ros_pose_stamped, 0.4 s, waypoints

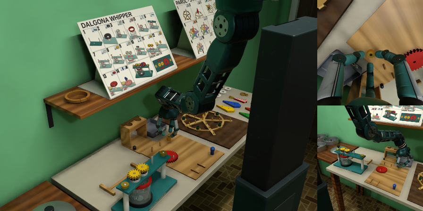R 505 -129 846, 0 0 -100, -50 87 0, 31, tips 0 -24 152, 21 12 153, -21 12 153. Base. Camera -525 797 1698, 68 -57 -45, -64 -77 0
pose: {position: {x: 0.5054, y: -0.1293, z: 0.8455}, orientation: {x: 0.257, y: -0.966, z: -0.001, w: 0.001}}
gripper: {position: 0.0313}
thumb: {thumb_x: 0.0000, thumb_y: -0.0242, thumb_z: 0.1522}
index: {index_x: 0.0207, index_y: 0.0120, index_z: 0.1528}
middle: {middle_x: -0.0205, middle_y: 0.0118, middle_z: 0.1526}
base: {forward: 0.0000, left: 0.0000, turn_left: 0.000}

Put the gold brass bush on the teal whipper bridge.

pose: {position: {x: 0.5023, y: -0.1278, z: 0.8221}, orientation: {x: 0.262, y: -0.965, z: 0.000, w: 0.001}}
gripper: {position: 0.0318}
thumb: {thumb_x: 0.0000, thumb_y: -0.0245, thumb_z: 0.1525}
index: {index_x: 0.0209, index_y: 0.0123, index_z: 0.1529}
middle: {middle_x: -0.0207, middle_y: 0.0122, middle_z: 0.1527}
